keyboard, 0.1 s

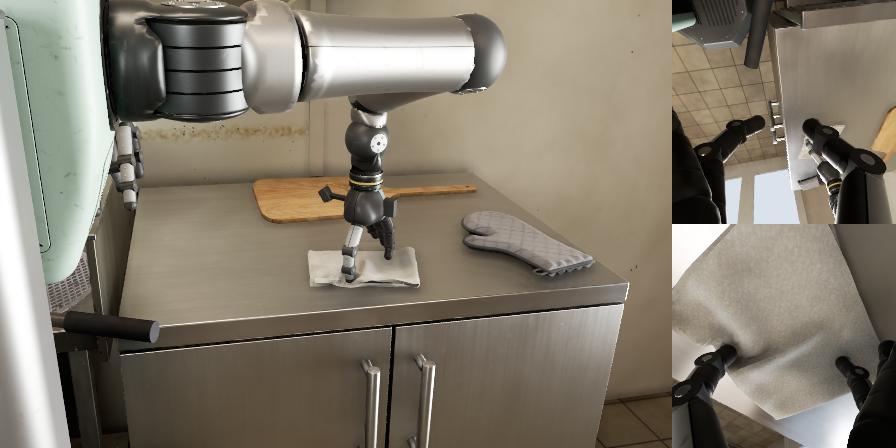R 62 500 1083, 1 100 2, 46 -2 89, 126, tips 0 -57 144, 23 103 129, 0 94 136, -23 61 147. L -275 272 851, 18 97 17, -7 -16 99, 36, tips 0 28 145, 23 -102 130, 0 -26 147, -23 -103 129. Camera 521, 1 37 93, 100 -2 0

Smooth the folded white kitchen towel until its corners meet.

R> x1
